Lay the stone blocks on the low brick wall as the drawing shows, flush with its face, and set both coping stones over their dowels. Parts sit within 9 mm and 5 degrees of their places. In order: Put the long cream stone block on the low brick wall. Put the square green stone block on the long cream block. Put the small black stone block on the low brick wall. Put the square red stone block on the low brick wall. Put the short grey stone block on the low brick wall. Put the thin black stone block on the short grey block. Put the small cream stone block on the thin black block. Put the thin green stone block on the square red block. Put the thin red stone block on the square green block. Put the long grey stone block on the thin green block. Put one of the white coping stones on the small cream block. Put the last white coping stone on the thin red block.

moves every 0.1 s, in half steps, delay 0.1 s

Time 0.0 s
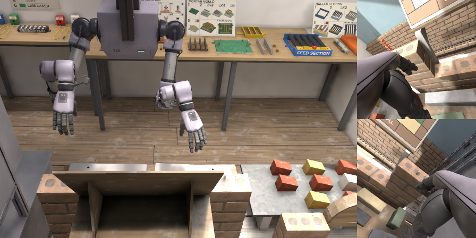C539 R397718511500600500504500400096t515488623i526605624m505606625r484606622l460602603e366732577 L518737507497600491455506589096t515512623i526395624m505394625r484394622l460398603e491743591

hold
B496500500
B487500500
B473500500
B460500500
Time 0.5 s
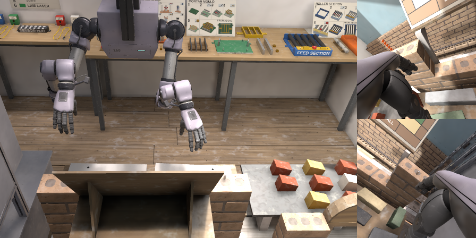C539 R397718513500600500504500400096t515488623i526605624m505606625r484606622l460602603e366732579 L518737509497600491455506589096t515512623i526395624m505394625r484394622l460398603e491743593

B448500500
B441500500
B435500499
B433500499
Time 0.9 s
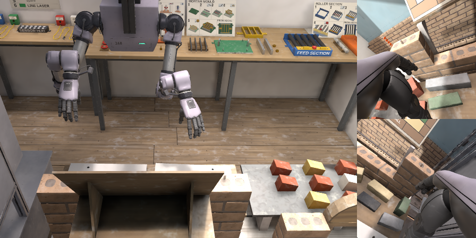C539 R396718535500600500504500400096t515488623i526605624m505606625r484606622l460602603e365732598 L517737531497600491455506589096t515512623i526395624m505394625r484394622l460398603e490743613

B435500500
B439500500
B448500500
B458500500
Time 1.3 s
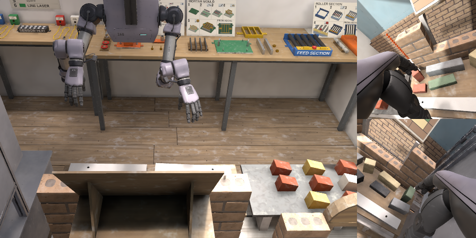C539 R395719562500600500504500400096t515488623i526605624m505606625r484606622l460602603e364732625 L516737558497600492455506589096t515512623i526395624m505394625r484394622l460398603e489743639

B469500500
B484500500
hold
hold
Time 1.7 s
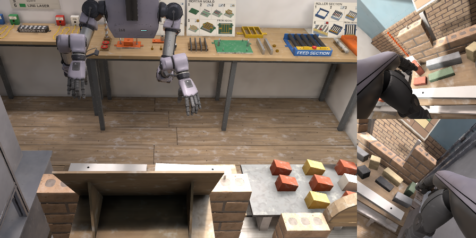C539 R394719574500600500504500400096t515488623i526605624m505606625r484606622l460602603e364732639 L515737570497600492455506589096t515512623i526395624m505394625r484394622l460398603e488743653

hold
hold
hold
hold
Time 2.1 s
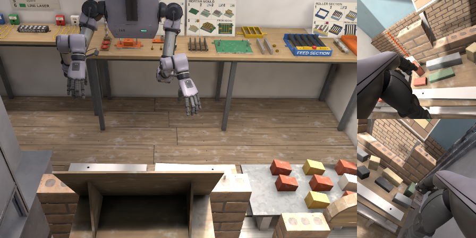C539 R394718573500600500504500400096t515488623i526605624m505606625r484606622l460602603e364732638 L515737569497600491455506589096t515512623i526395624m505394625r484394622l460398603e488743653

hold
hold
R506502500499500496500
R519506500498500489500
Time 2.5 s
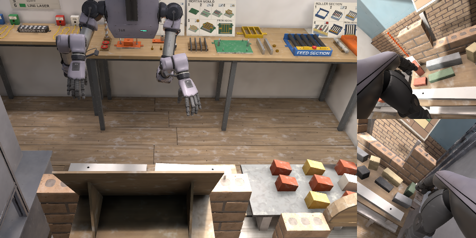C539 R394718573500600500504500400096t515488623i526605624m505606625r484606622l460602603e364732639 L515737569497600491455506589096t515512623i526395624m505394625r484394622l460398603e488743653

R533512503497500480500
R547516506498498471500
R561516509497500461500
R574514514499500451500
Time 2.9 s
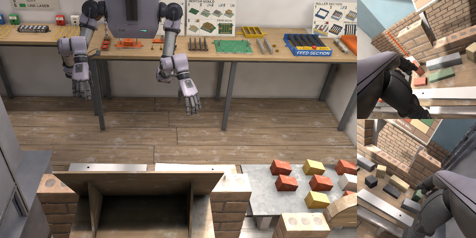C539 R402721573516599498504497400096t515488623i526605624m505606625r484606622l460602603e364735641 L515737569497600491455506589096t515512623i526395624m505394625r484394622l460398603e488743653

R582508521503502439500
R587500529507504426500
R590486539515508412500
R587470546523510400500
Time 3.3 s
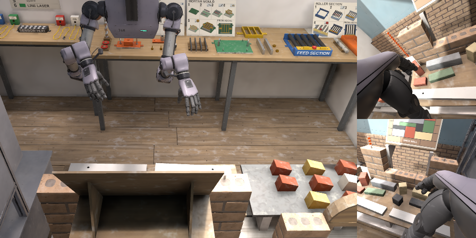C539 R421721578558582499501498400096t515488623i526605624m505606625r484606622l460602603e367741650 L515737568497600491455506589096t515512623i526395624m505394625r484394622l460398603e488743653

R574450548532512393500
R553432547543514381500
R521414542552514374500
R487402531561514365500
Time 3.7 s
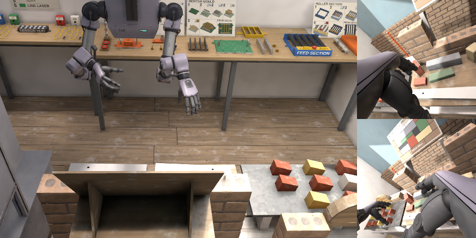C539 R436707587598517504500524403096t515488623i526605624m505606625r484606622l460602603e369748664 L515737568497600491455506589096t515512623i526395624m505394625r484394622l460398603e488743653

R447400517567512362500
R409406505572510354500
R374424495573506350500
R348450486572504347500
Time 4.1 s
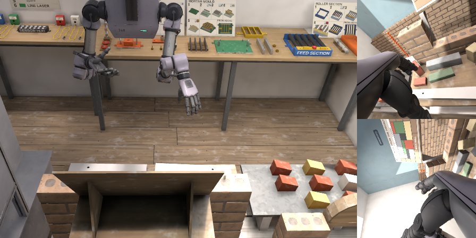C539 R423684590570430483532552421096t515488623i526605624m505606625r484606622l460602603e372752680 L515737569497600491455506589096t515512623i526395624m505394625r484394622l460398603e488743653

R332484482569502349500
R331524479567500350500
R342564484564498351500
R357600489562498350500
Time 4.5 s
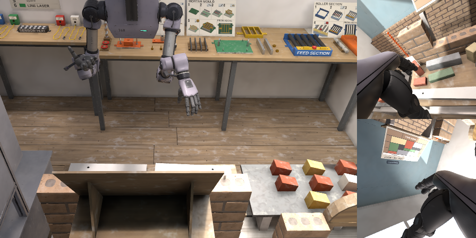C539 R386683585481420442578524442096t515488623i526605624m505606625r484606622l460602603e374754695 L515737569497600491455506589096t515512623i526395624m505394625r484394622l460398603e489743653

R386626497560500358500
R413648507558502362500e528494557
R442658519556504367500e530492553
R474658531552506379500
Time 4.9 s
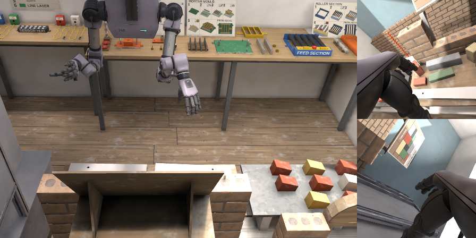C539 R362712584436495423574468441096t515488623i526605624m505606625r484606622l460602603e378753707 L515737569497600491455506589096t515512623i526395624m505394625r484394622l460398603e488743653

R498652542551508387500
R517636548549508401500
R532618552547508411500
R539598552543508422500
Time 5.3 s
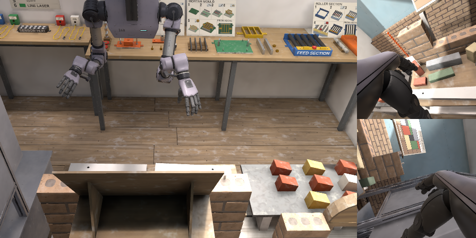C539 R364744593458564436536447423096t515488623i526605624m505606625r484606622l460602603e382750717 L515737569497600491455506589096t515512623i526395624m505394625r484394622l460398603e488743653

R541580551538508435500
R541564547534506446500
R536550541528506457500
R527534531522504468500
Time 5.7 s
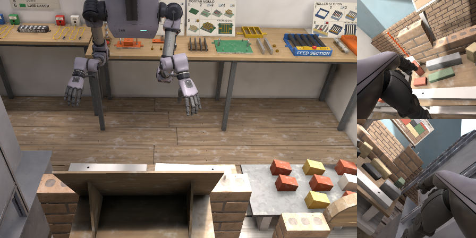C539 R374761604490590458510459409096t515488623i526605624m505606625r484606622l460602603e384748723 L515737569497600491455506589096t515512623i526395624m505394625r484394622l460398603e488742653

R518520521514502479500
R509508510
R503502503503500497500
hold
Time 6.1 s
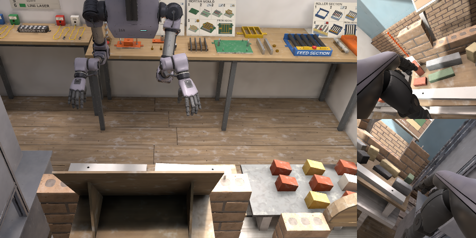C539 R377765608501594465504465406096t515488623i526605624m505606625r484606622l460602603e384748725 L515737569497600491455506589096t515512623i526395624m505394625r484394622l460398603e488742653

R498500499500500500500
R500500500
B502501498
B506504490
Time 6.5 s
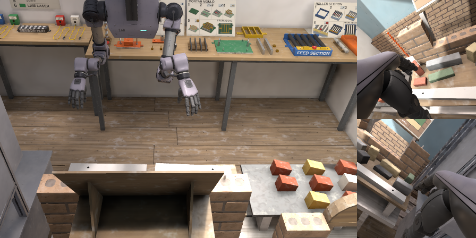C539 R377765608501594466503466406096t515488623i526605624m505606625r484606622l460602603e384748725 L515737569497600491455506589096t515512623i526395624m505394625r484394622l460398603e488743653

B512509477
B519514463
B526518451
B531521442
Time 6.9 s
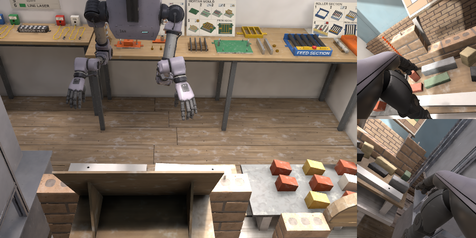C539 R375765608499594466496466406096t515488623i526605624m505606625r484606622l460602603e389748724 L509737558496600492462506592096t515512623i526395624m505394625r484394622l460398603e489743646

B536524433
B539526427
B542528422
B544529418
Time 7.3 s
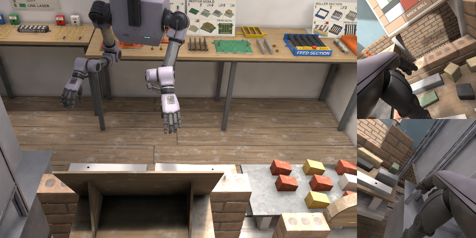C539 R368765608493594467478466409096t515488623i526605624m505606625r484606622l460602603e403748719 L490737533495600493480506598096t515512623i526395624m505394625r484394622l460398603e487742625

B545529417
B542527422
B539526427
B535524434
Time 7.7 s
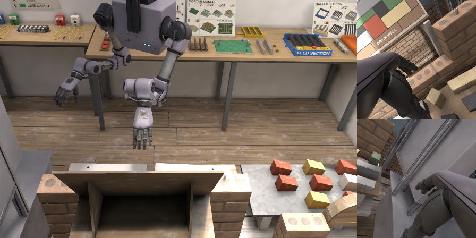C539 R359765609485594469458466416096t515488623i526605624m505606625r484606622l460602603e419748710 L461737508494600494503506600096t515512623i526395624m505394625r484394622l460398603e479742598

B532521441
B526517451
B520514462
B512509476
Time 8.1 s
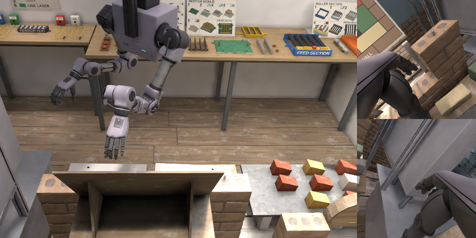C539 R353765611480594472445466424096t515488623i526605624m505606625r484606622l460602603e430748701 L438737495493600495519506598096t515512623i526395624m505394625r484394622l460398603e469742580

B505504489
hold
hold
hold
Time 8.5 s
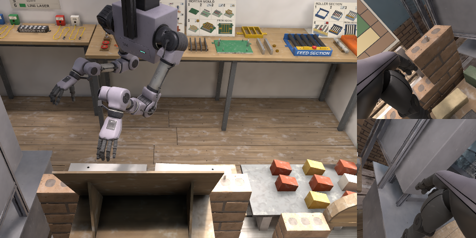C539 R352765613479594473443466425096t515488623i526605624m505606625r484606622l460602603e432748698 L433737494492600495522506597096t515512623i526395624m505394625r484394622l460398603e466742576

hold
hold
hold
hold
R500510500e500510500 L500508500e500510500
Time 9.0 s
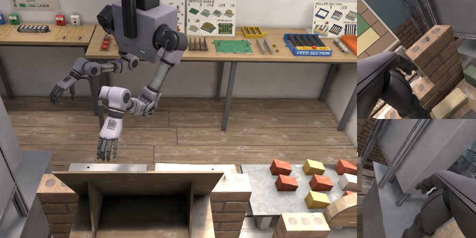C539 R352765612479594473443466425096t515488623i526605624m505606625r484606622l460602603e432748698 L434737494492600495522506597096t515512623i526395624m505394625r484394622l460398603e467743576

R500526500e500526500 L500526500e500526500
R500540500e500540500 L500542500e500540500
R500544500e500544500 L500546500e500544500
R500542500e500544500 L500542500e500544500
